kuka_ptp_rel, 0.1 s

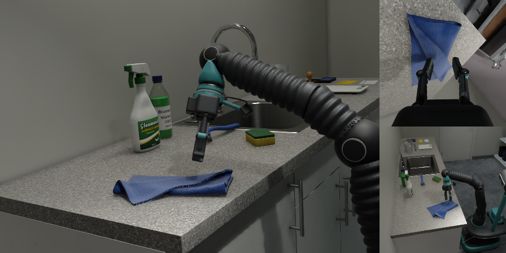R joints 1 8 60 32 111 -22, 488 110 990, -3 49 -87, -55 72 42, 44. Torso joints 141. Camera -111 993 1282, 56 -80 -21, -83 -56 -8

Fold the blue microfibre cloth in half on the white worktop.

PTP_REL {A1 -2.39, A2 1.32, A3 -2.04, A4 -1.87, A5 -0.41, A6 -1.53}
